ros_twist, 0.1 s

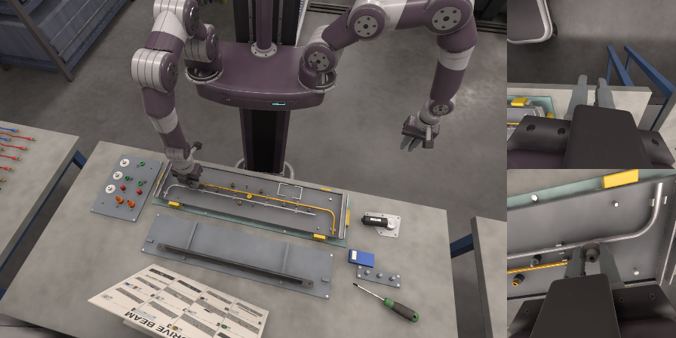R 344 -223 59, 0 0 -100, -11 -99 0, 25. L 165 534 162, 0 -1 -100, 27 96 -1, 16. Base. Camera 805 87 1015, -49 -8 -87, -12 99 -2

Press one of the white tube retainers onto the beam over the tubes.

right_twist: {linear: {x: 0.000, y: 0.000, z: 0.000}, angular: {x: 0.00, y: 0.00, z: 0.00}}
right_gripper: {position: 0.030}
left_twist: {linear: {x: 0.000, y: 0.000, z: 0.000}, angular: {x: 0.00, y: 0.00, z: 0.00}}
left_gripper: {position: 0.015}
cmd_vel: {linear: {x: 0.000, y: 0.000}, angular: {z: 0.00}}
